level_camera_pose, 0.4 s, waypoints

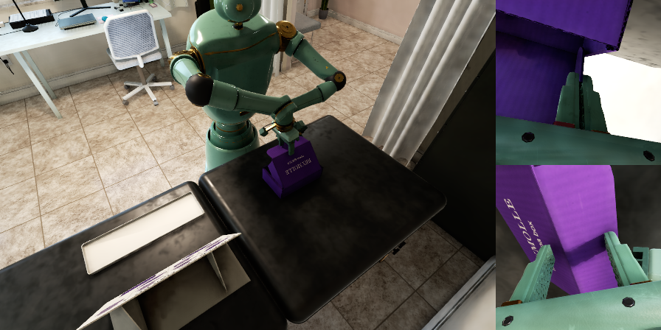R 142 750 770, 15 99 9, -53 0 85, 55. L 238 809 823, 51 39 -77, 82 5 57, 2. Base. Camera 1578, -1 74 67, 100 2 0
R536688443515599509447500585055 L559702456551539423582505557002 B500500500

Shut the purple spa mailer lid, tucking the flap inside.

L559703456551541424582505558022
